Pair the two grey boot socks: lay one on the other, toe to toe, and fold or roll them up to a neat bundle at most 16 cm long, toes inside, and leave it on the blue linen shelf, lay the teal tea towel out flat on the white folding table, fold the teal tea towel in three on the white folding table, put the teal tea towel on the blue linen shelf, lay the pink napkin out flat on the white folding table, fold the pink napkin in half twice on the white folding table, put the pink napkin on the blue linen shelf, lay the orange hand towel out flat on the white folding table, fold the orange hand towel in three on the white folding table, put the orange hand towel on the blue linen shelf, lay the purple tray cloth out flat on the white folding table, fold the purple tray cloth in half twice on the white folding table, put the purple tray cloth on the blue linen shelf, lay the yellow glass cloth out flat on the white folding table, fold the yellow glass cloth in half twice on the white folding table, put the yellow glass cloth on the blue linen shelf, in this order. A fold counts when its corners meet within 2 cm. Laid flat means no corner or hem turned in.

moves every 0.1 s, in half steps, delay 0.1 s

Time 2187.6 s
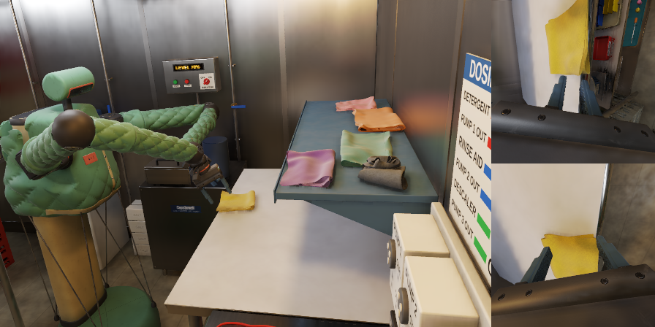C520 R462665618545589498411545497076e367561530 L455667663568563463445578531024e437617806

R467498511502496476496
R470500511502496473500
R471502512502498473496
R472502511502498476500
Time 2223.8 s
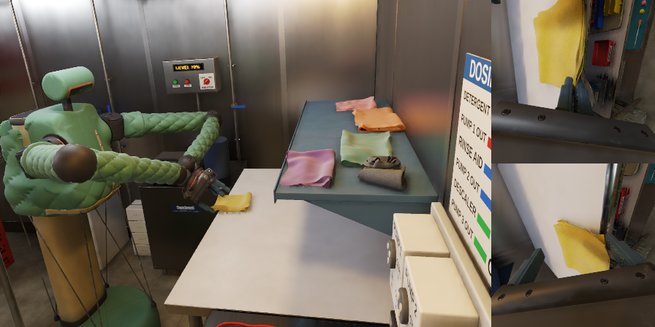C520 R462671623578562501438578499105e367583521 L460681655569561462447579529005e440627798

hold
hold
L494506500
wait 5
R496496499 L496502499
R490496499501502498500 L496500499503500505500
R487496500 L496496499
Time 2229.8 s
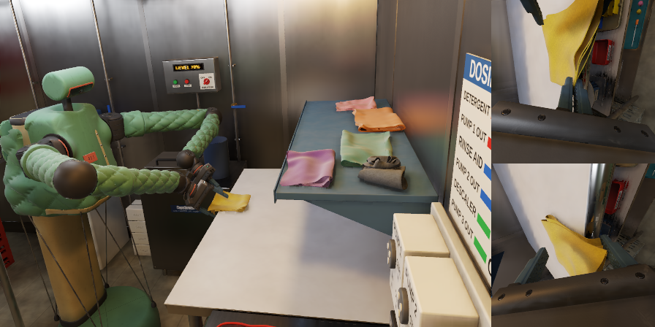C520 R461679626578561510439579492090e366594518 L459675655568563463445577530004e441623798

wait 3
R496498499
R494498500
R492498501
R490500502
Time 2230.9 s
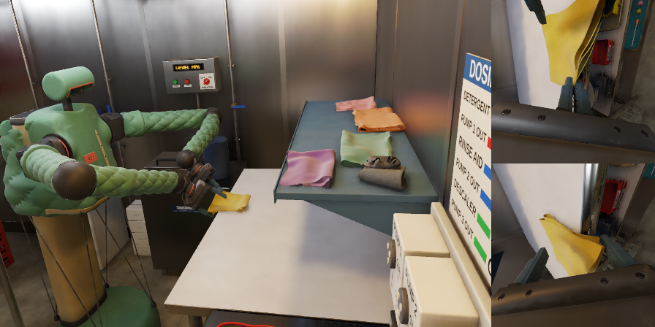C520 R459679627578561510439579492090e366595517 L459675655568563463445577530004e441623798

R486492501
R489492501502502501500
R492490501500504500500
R494490500
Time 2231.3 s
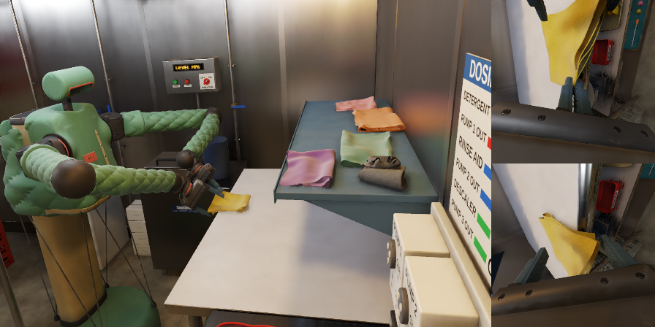C520 R456678627578562509439579493090e365594517 L459675655568563463445577530004e441623798

R497490500500502500500
R497488500
R497488500
R498488499
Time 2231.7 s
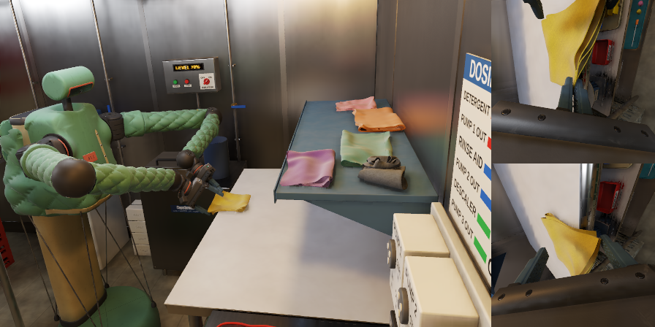C520 R456676627578562508439579494090e365593517 L459675655568563463445577530004e441623798

R498488499500502500500
R497488500
R497488500
R498488499
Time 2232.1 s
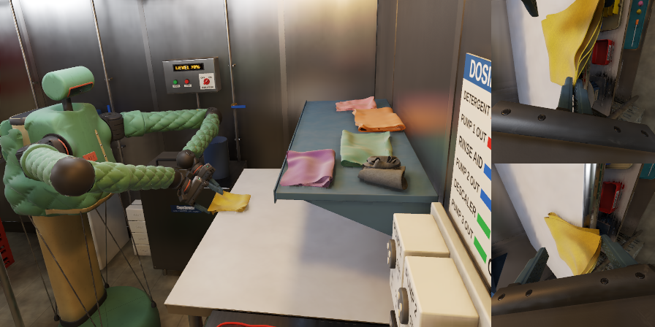C520 R456674627578562507438579494090e365592517 L459675655568563463445577530004e441623798

R500488500
R500488500
R500490500
R498492499
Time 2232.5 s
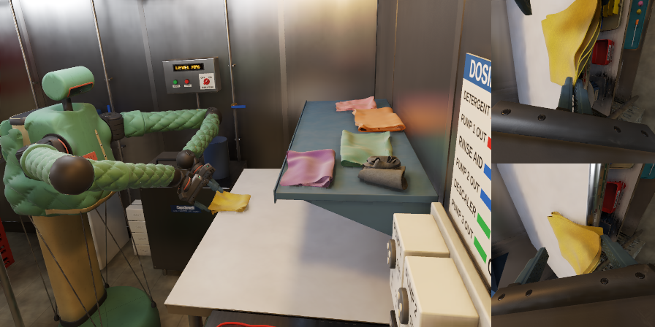C520 R456672627578562507438579494090e365590517 L459675655568563463445577530004e441623798

hold
hold
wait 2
R496498502
R494498500
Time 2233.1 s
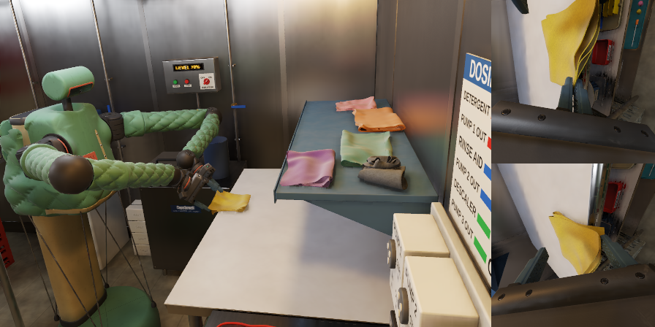C520 R456672627578562507438579494090e364590517 L459675655568563463445577530004e441623798

R492498501
R490498499
R490498502
R489500504e506500502
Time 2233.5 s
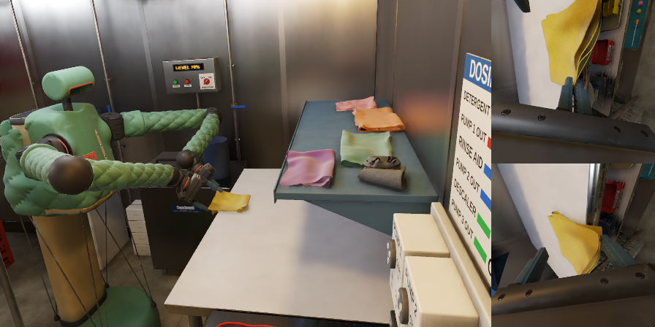C520 R455672627578562507439579494090e364590517 L459675655568563463445577530004e441623798

R489504504500498500500
R487508502
R486512501
R489512501 L498496499
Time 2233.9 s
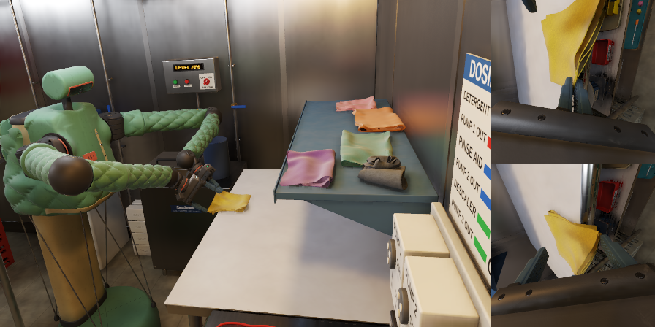C520 R453673628578562508439579494090e364591517 L459675655568563463445577530004e441622798

R494512500
R497510500
R500510500
R500510500
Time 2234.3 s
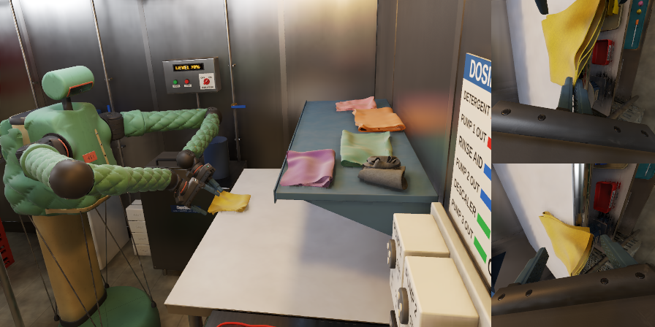C520 R452676628578562508439579494090e364593516 L459675655568563463445577530004e441622798

R500508500
R501508498
R501508498e509504508
R503506500
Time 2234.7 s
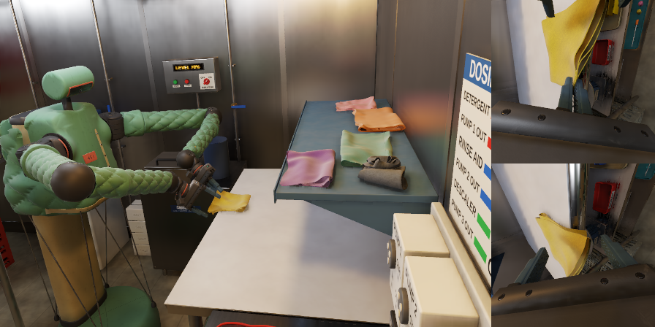C520 R453679627578562508438579494090e365595517 L459675655568563463445577530004e441622798

R508504499
R511504499
R510502501
R506500502
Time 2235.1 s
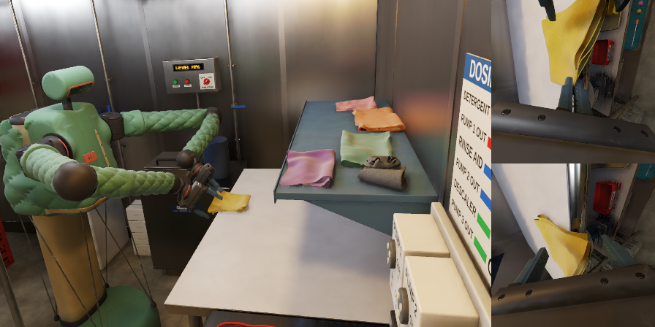C520 R455681627578562508439579494090e366596517 L459675655568563463445577530004e441622798

R502500501
hold
hold
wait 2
R496494499500502500496
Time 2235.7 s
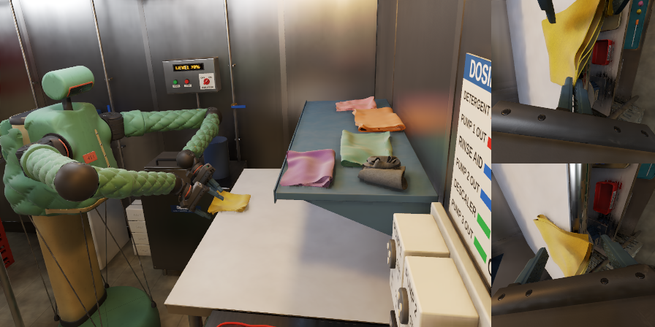C520 R456681628578562508439579494090e367596518 L459675655568563463445577530004e441622798

R491492498500504500488
R485490495498504499500
R482488493498506499476
R480484493500508500500
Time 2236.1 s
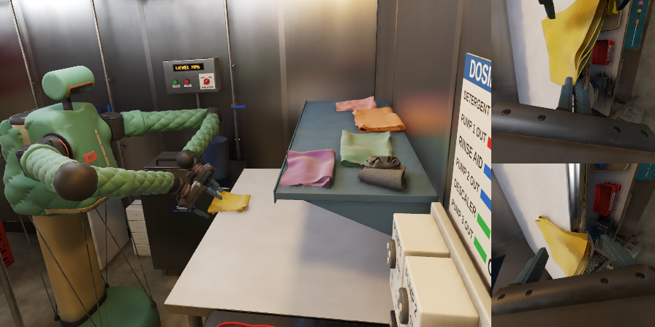C520 R454680627579562506439579495090e366596518 L459675655568563463445577530004e441622798

R478482492500510500465
R475486492500510500500
R473490495500510500470e502500501
R470496495500512500500
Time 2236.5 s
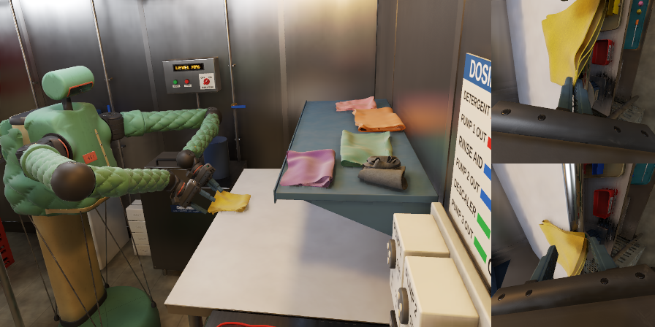C520 R449677625579562500438579499044e365595517 L459675655568563463445577530004e441622798

R465502494500514500489
R467506493500514500500
R468506494500512500500
R479512497498512499500e516516509
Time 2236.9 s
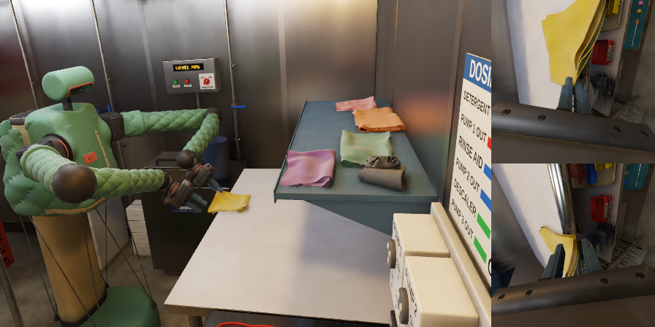C520 R442678624578562492438579506030e365597517 L459675655568563463445577530004e441623798

R487520500498510499497
R492528501500508500500
R494532500500508500500
R496530499500506500500e515524510
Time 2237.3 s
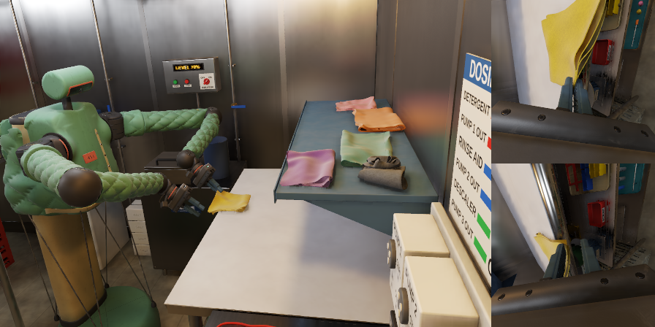C520 R440683624578562487439579510027e368601518 L459675655568563463445577530004e441622798

R497526497
R500522497
R504518498
R510514498
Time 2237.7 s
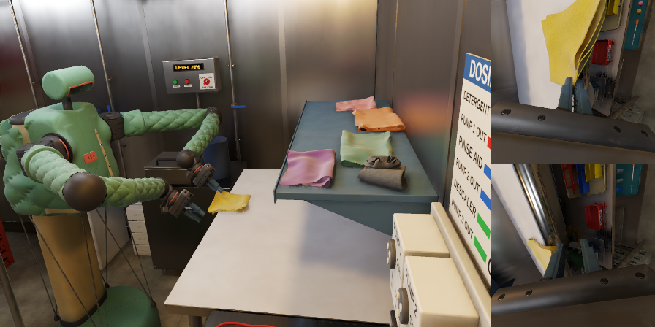C520 R440689623577562485439579511027e370605520 L459675655568563463445577530004e441622798

R511510496
R513504498
R514500499
R511496499
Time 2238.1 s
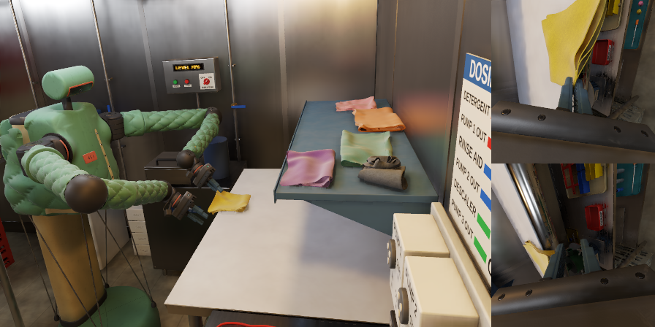C520 R443692623577562485439579511027e371607520 L459675655568563463445577530004e441622798

R510494498
R504490498e503492503
R498486499
R498482499
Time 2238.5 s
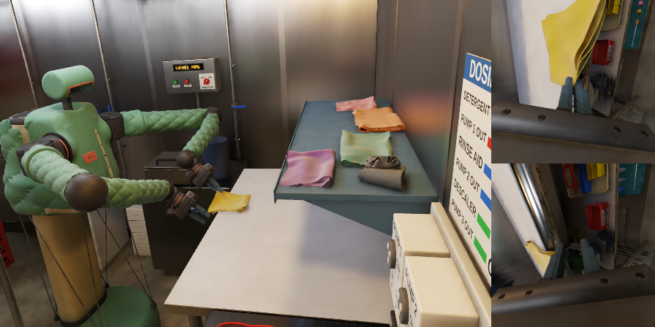C520 R445690622577562485439579511027e371606520 L459675655568563463445577530004e441622798

R498482499
R498480499
R498480499
R498480499
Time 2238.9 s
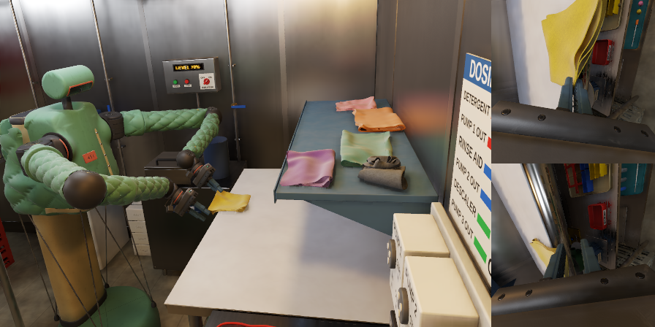C520 R445687622577562485439579511027e370604520 L459675655568563463445577530004e441622798

R498482499
R500484500
R500486503
R500490503
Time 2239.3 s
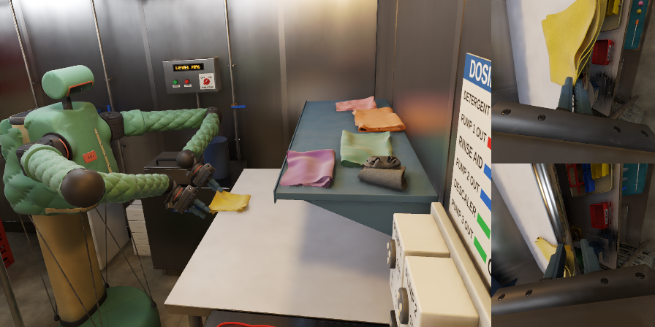C520 R446684622577562485439579511027e369602519 L459675655568563463445577530004e441622798

R500492500
hold
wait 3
R499498502
R500498503500498500500
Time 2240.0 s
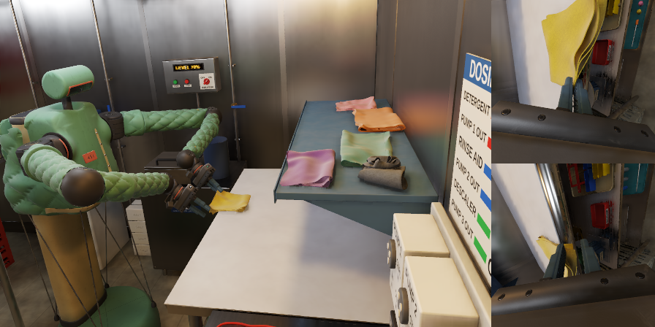C520 R446683622577562485439579511027e369601520 L459675655568563463445577530004e441622798

R502496507500496500500e505496504
R503496508501494498500
R504498511501494498500
R502498510500494500500
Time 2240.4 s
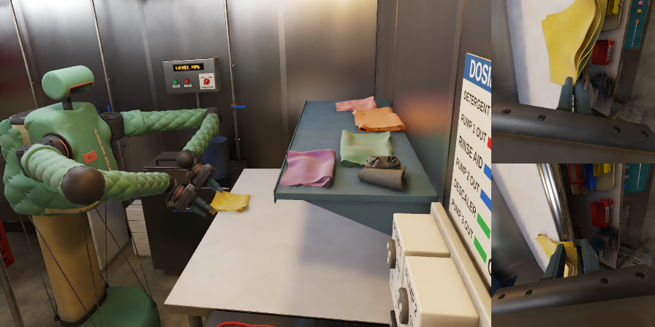C520 R447683624578561488439579509027e370600520 L459675655568563463445577530004e441622798

R502496510500494500500
R502496510500494500500
R501498508500494500500
R502498507500494500500
